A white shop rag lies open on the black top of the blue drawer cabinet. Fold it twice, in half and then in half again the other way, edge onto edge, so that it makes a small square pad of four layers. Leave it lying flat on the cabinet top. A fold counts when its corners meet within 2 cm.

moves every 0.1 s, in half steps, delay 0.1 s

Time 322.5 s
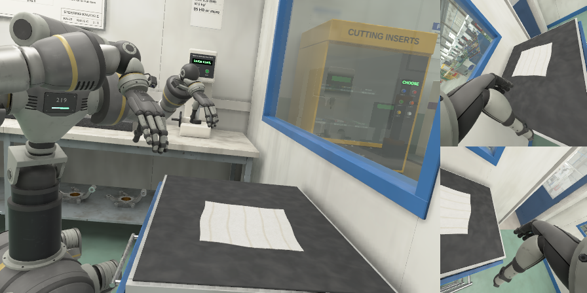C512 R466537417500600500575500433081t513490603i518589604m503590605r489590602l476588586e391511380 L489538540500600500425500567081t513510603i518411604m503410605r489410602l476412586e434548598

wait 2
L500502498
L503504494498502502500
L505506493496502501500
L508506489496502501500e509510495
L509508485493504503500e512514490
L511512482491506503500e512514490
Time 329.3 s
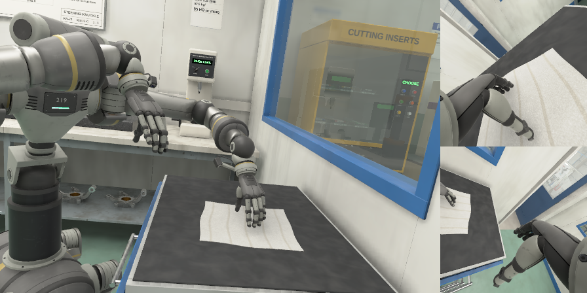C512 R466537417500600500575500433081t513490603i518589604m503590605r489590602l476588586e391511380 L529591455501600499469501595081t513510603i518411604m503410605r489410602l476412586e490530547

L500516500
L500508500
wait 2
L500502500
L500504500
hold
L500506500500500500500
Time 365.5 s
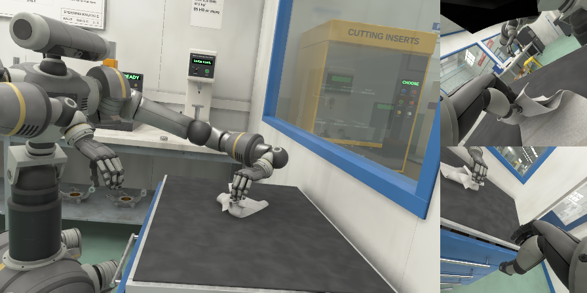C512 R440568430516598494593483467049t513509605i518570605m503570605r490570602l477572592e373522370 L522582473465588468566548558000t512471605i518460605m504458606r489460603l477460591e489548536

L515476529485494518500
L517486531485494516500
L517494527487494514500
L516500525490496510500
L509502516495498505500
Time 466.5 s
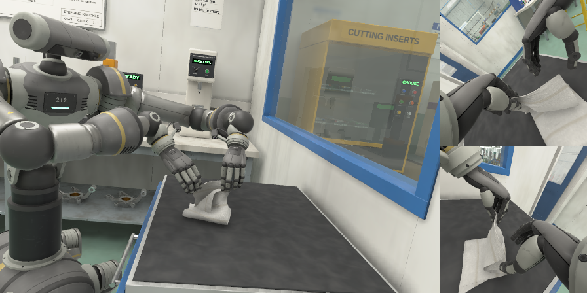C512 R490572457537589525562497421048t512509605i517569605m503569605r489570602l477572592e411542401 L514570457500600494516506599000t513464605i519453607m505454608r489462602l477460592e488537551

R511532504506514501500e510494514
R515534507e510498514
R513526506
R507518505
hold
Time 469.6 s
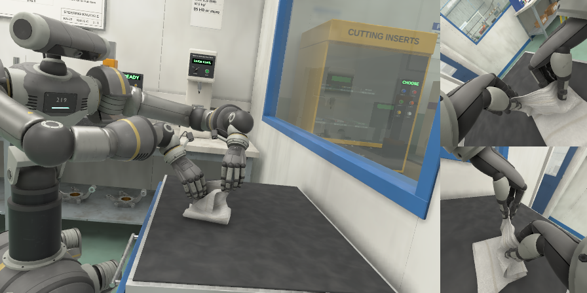C512 R497579463540588526555500416000t512532606i518543606m503541607r489540602l477541592e417542410 L514570457500600494516506599000t513464605i519453607m505454608r489462602l477460592e488537551

Rt504535484i498482492m502490495
Rt504535482i497480490m501489494
hold
hold
Rm501489494
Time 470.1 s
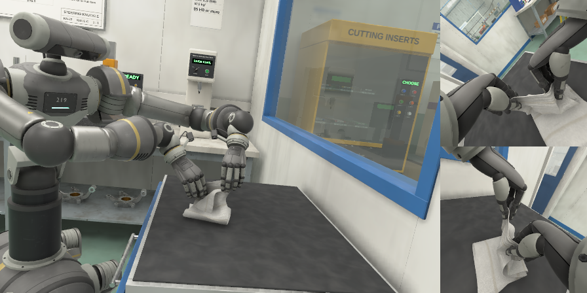C512 R497579463540588526555500416000t514537605i518544606m504541606r489538602l477540592e417542410 L514570457500600494516506598000t513464605i519453607m505454608r489462602l477460592e488537551

R498498500t503533483 L500498498
R497492495500500502500 L499498494502500500500
R494486489499500504500 L498496487
R491482482501500504500 L497494481504500499500
R490478476501500506500e496468479 L498494477506500499500
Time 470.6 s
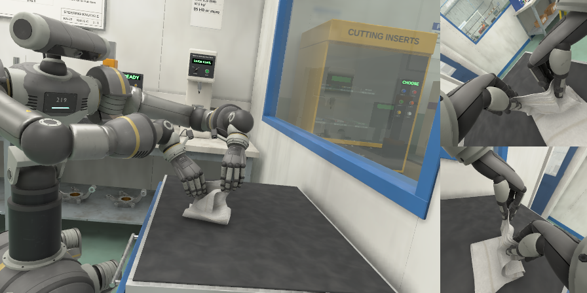C512 R496577462538589526555501416000t513537605i518545606m502540606r489538602l477540592e416541409 L514570455499600495516505599000t513464605i519453607m505454608r489462602l477460592e488537550

R490478474501502508500e496458479 L496494475
R490480474501502508500e493470481 L496496475504500499500
R489486470499500506500 L497498473506500499500
R490492466499500506500 L497500471506500499500
R492496466501502508500 L497502471504500499500
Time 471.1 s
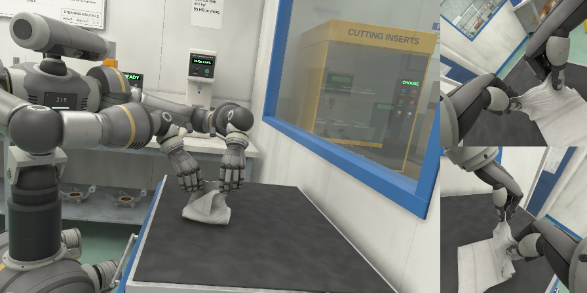C512 R493572454533591525554504416000t513538605i519546606m502540606r489538602l477540592e414534403 L512569448500600501516499599000t513464605i519453607m505454608r489462602l477460592e490538542

R493496472 L498502477504500499500
R494500479499500504500 L499502484
R496500487 L500502490
R499500496
L502500500
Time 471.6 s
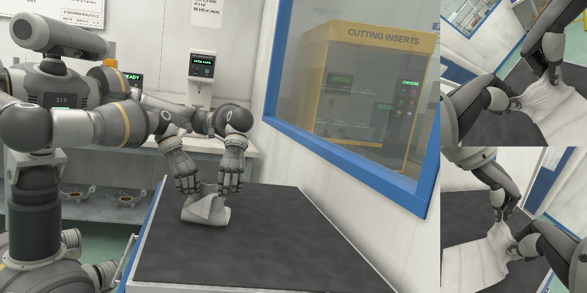C512 R492571447529592525553507415000t513538605i519546607m502540606r489538602l477540592e412533399 L512569443501600503516496599000t513464605i519453607m505454608r489462602l477460592e492538536

hold
hold
hold
hold
R499502508498498502500 L503500509496500501500
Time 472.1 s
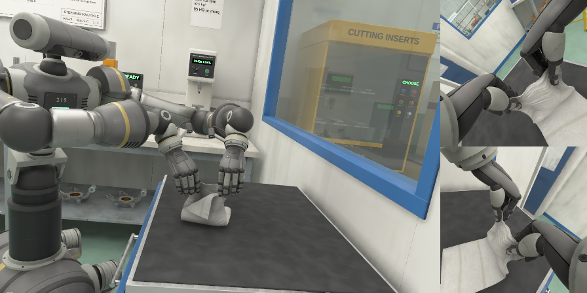C512 R492571447529592525553507415000t513538605i519546607m502540606r489538602l477540592e412532399 L512569443501600503516497599000t513464605i519453607m505454608r489462602l477460592e492538536

R499504518494498501500 L505502519492500501500
R499504528490496500500 L507504532487500502500
R500506535486494501500 L507506538485500503500
R500508535484494501500 L509510540483500503500
R500512535484494501500 L507514538484500501500e482498554
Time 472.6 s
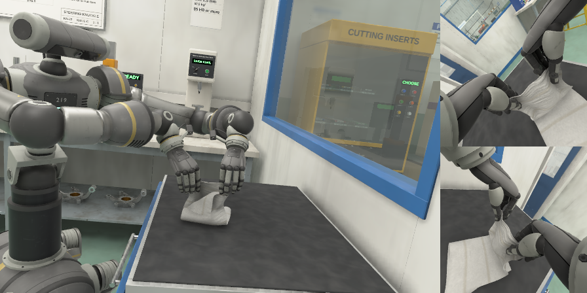C512 R492573453527595518555500417000t514538605i519546607m502540606r489538602l477540592e415531403 L513570450498600494516506598000t513464605i519453607m505454608r489462602l477460592e490539544

R500514533486494501500 L508516536484500501500
R498516532486494501500 L508520536483500503500
R499520530486494501500 L508524536483500503500
R499522530486494501500 L508526534482500501500
R499522530484494499500e514520533 L509526532482500501500
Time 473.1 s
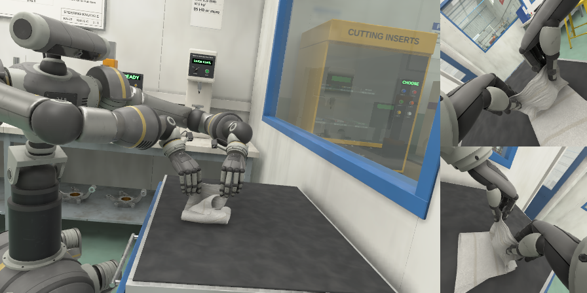C512 R492577461525597506559490420000t514538605i519547607m502540606r489538602l477540592e420530412 L514575459496598479516522596000t513464605i519453607m505454608r489462602l477460592e485539557

R499522530484494501500e512532535 L509526532481500503500
R501524531484494501500e512526537 L511528530481500503500
R501524531482494501500e509524538 L511528530479498502500
R499526530480492500500e507530538 L511528530477498502500
R499526528482492501500e506534538 L511530528477498502500
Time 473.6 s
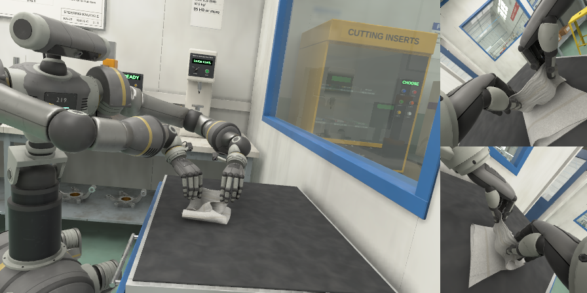C512 R493583468524597492563478426000t514538605i519547607m502540606r489538602l477540592e423536422 L515583466493592461515539591000t514464605i519453607m505454607r489462602l477460592e480541565

R500524524487494502500e503532531 L512528524486498501500
R496520522e500526522 L510522522
R495514515e500516514 L507514516
R496510511 L506508511
hold
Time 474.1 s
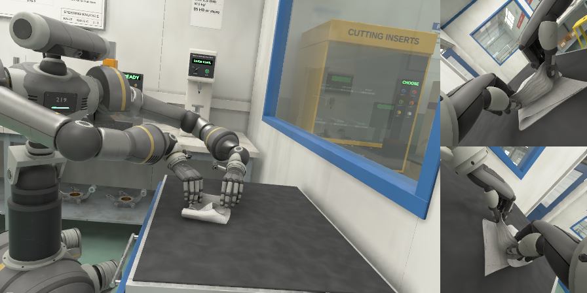C512 R493588472523596485566473430000t514539605i519548607m502540606r489538602l477540592e424543429 L516588471492588454514547587000t514464605i519452607m505454607r489462602l477460592e477543569

hold
L506500501
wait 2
R495496505 L504496503
R493492505500498498500 L502492502
R491494506 L499494504
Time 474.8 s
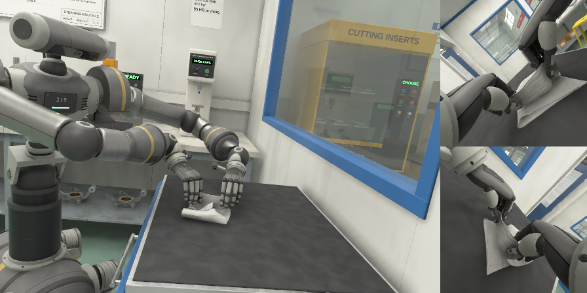C512 R493588473524596485566473430000t514539605i519548607m502540606r489538602l477540592e424544429 L515588472492588454514547587000t514464605i519452607m505454607r489462602l477460592e477542569

R491502506 L497498504
R493506507500500500500 L499502504
R495506505 L502504502
L504502501498500498500
L504500501
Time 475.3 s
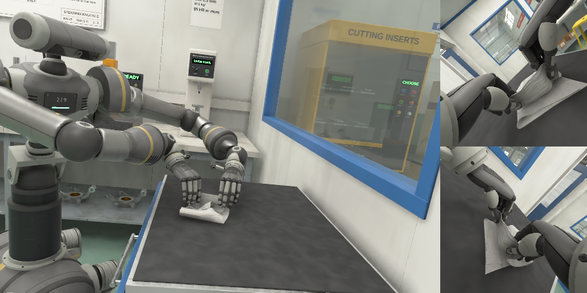C512 R492589473524596485566472430000t514539605i519548607m502540606r489538602l477540592e424544429 L514589472492588454514547587000t514464605i519452607m505454607r489462602l477460592e476541570

L504500501500498498500
hold
hold
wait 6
R497502506 L504498501502500498500t504462477
R497504506t501521490i498483493m502496497r500504501l498504501 L504500503504500499500t503472485i497519492m499509494r500496501l499496501
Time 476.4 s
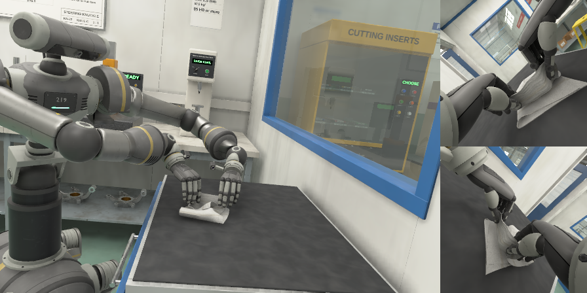C512 R492589473524596485566472430000t514539605i519548607m502540606r489538602l477540592e424544429 L514589472492588454514547587000t514464605i519452607m505454607r489462602l477460592e476541570

R497504508t499500498i499500499m501508500r498515502l498513501 L503500505507500497500t500495496i499502498m498495498r499486502l498487501
R496502509t498486500i499509499m501517500r500519501l499518500 L503498505509500497500t499515499i499490498m499491497r500480501l499481501
R498502512t496482500i495511499m500515500r500514499l501516499 L503498507509498497500t498519499i498488499m500486499r500486500l501483499
R500502512500498500500t497480499i497513498m501513499r502507499 L502500511509500497500t499521499i498487498m500488500r501493499
R500500514502496500500t499489499i498506499r501505499l501505499 L501500514511500498500t499510500i499493500m500493501r501495499l501495499
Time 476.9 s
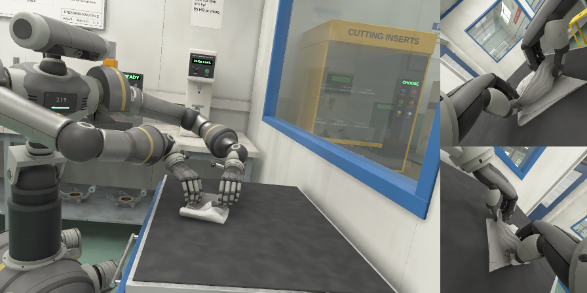C512 R492590475524596485566473430011t513530605i519553606m503553606r489555603l476556592e424544431 L514589473494591459515541590013t513472604i519446606m503447605r489445603l476443593e476540571

R499500516504492501500t500496500 L501500514513500498500t500502500i499499500m500498500
R498500520506490499500i500499500m500501500 L503500517514500499500i500501500
R500500520508490499500 L502500521514500499500
R500500522508488501500 L502500521511500498500
R498498522506486501500 L502498521509500497500
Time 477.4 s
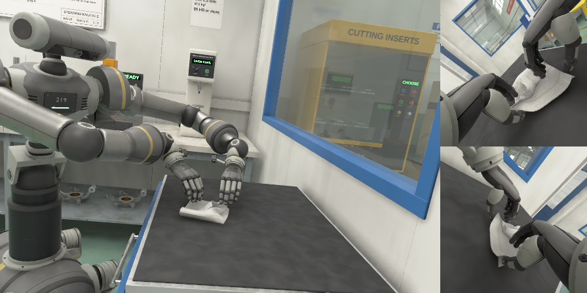C512 R492590480525596491571476434027t513519605i517559605m503559605r490560602l477561591e424545431 L515589478496595471516530594029t513482604i517440605m503440605r490440602l477439592e476537572

R498494520504484499500e495516493 L504496521508500499500
R496488520505482497500e492524490 L504488521
R493480519502478498500e493510484 L506478521502500500500
R489468516500474500500 L506466523
R485454514500472500500 L508454524
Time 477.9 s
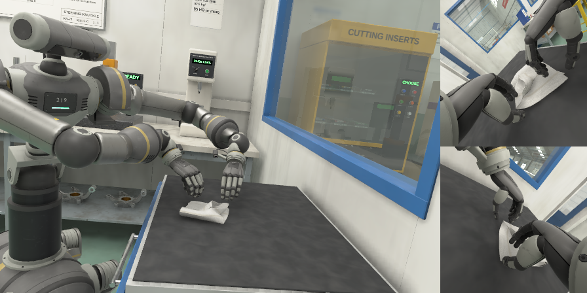C512 R491587486526597499581478445027t513519605i517559605m503559605r490560602l477561591e423547428 L516586484496597476516524596028t513481604i518440605m503440605r490440602l477439592e475533574

R484446511500470500500 L510446522
R481442507500468500500e497456459 L511442518
R479444502500470500500 L510446514
R487466502500482500500 L505468507
hold
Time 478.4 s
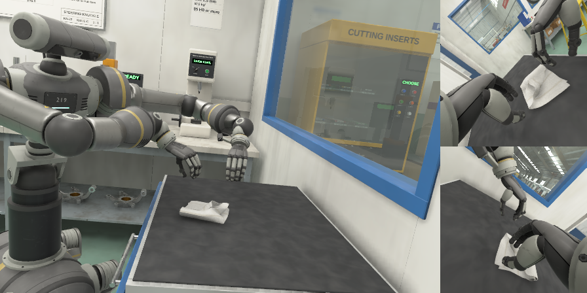C512 R486572489526596507593477470027t513519605i517559605m503559605r490560602l477561591e422538419 L519572490496597476516524596028t513481604i518440605m503440605r490440602l477439592e473527577

L502500502
hold
R499498496
R499498482501496496500
R501498462499490494500
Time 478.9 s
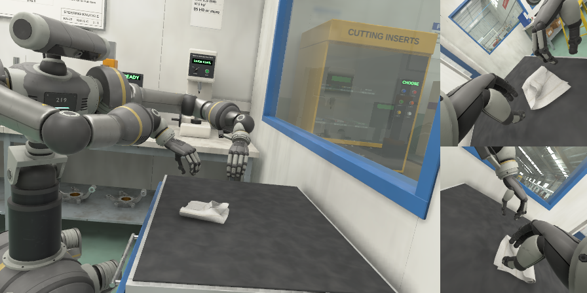C512 R485571489525596507593477473027t513519605i517559605m503559605r490560602l477561591e422537418 L519570490496597476516524596028t513481604i518440605m503440605r490440602l477439592e473526577

R505498436496484489500 L500502498
R506498420495480485500
R509502414495478481500
R513508415495476481500
R516516420495476481500
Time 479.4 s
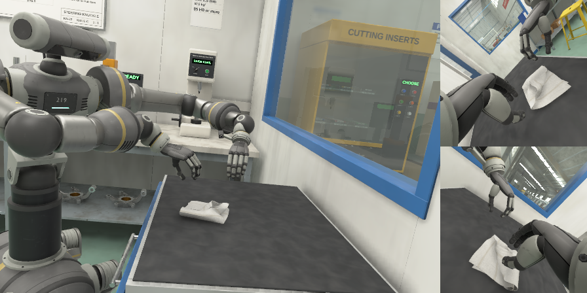C512 R487571471536593509593465488027t513519605i518559605m503559605r490560602l477561591e412536400 L519571490496597476516524596028t513481604i518440605m503440605r490440602l477439592e473526577

R519520428495476481500e442530449
R521524441495478483500e440588471
R521524449495480485500e443608490
R525532450495482485500e454578496
R531538453495478481500e465550500
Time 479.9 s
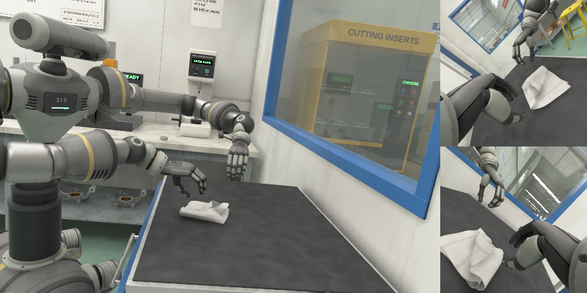C512 R493576453548587514586451510027t513519605i518559605m503559605r490560602l477561591e395551388 L519571490496597476516524596028t513481604i518440605m503440605r490440602l477439592e473527577

R529540461497478481500e475538504
R523532472498486487500e487524506
R515520484497492493500e497512506
R505508495499496496500
R500502500
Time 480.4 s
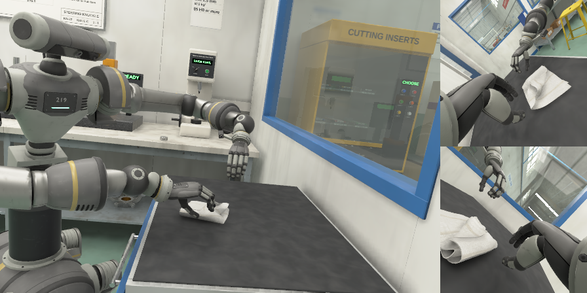C512 R500584444557580519576440525027t513519605i517559605m503559605r490560602l477561591e390559389 L519571490496597476516524596028t513481604i518440605m503440605r490440602l477439592e473526577

hold
hold
L499500494504494501500
L496498487506484503500
L493498481507476505500
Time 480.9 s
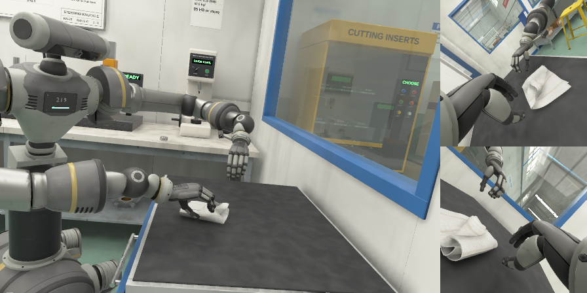C512 R500585444557580519576440525027t513519605i517559605m503559605r490560602l477561591e390560389 L519571489497597478512523597028t513481604i518440605m503440605r490440602l477439592e473526577

L492498476511470508500
L490498474511468508500
L491498472511468508500
L490500474511466508500
L492502474511466508500
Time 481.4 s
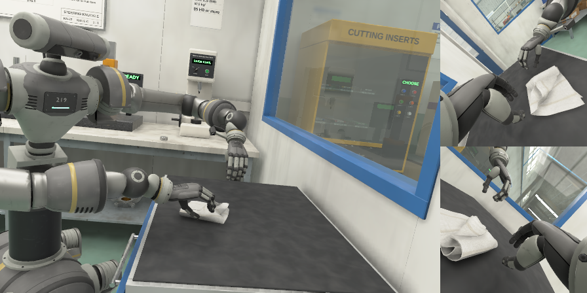C512 R500585444557580519576440525027t513519605i517559605m503559605r490560602l477561591e390560389 L517570483495599486483513598028t513481604i518440605m503440605r490440602l477439592e474527576

L490504474510468510500
L491506472510466510500
L490510474513466508500
L490510476513466508500
L492510476511466508500e517516473
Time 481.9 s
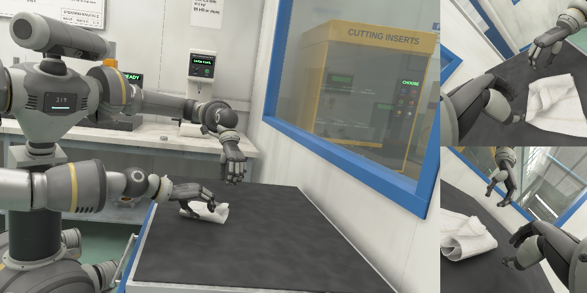C512 R500585444557580519576440525027t513519605i517559605m503559605r490560602l477561591e390560389 L514572476490599495452500588028t513481604i518440605m503440605r490440602l477439592e478533571

L492512478511468508500e517514471
L491514480511468508500
L491516482511466508500
L491516484511466508500
L490516486511466508500
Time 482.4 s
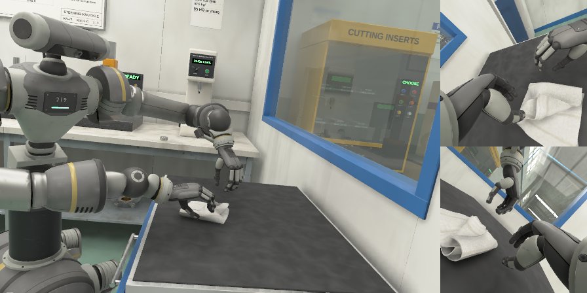C512 R500585444557580519576440525027t513519605i517559605m503559605r490560602l477561591e390560389 L512575471484599500430489570028t513481604i518440605m503440605r490440602l477439592e482537564

L492518490513468508500
L493518495512468510500
L493518495510466510500
L492518497511466508500
L492516497513468508500
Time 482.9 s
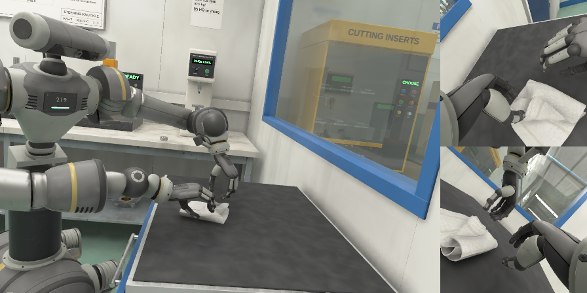C512 R500585444557580519576440525027t513519605i517559605m503559605r490560602l477561591e390560389 L509580469475597504413475543028t513481604i518440605m503440605r490440602l477439592e485542555

L492516499511470508500
L490520500509474506500
L487524502507480505500
L488520500506488503500
L490514500
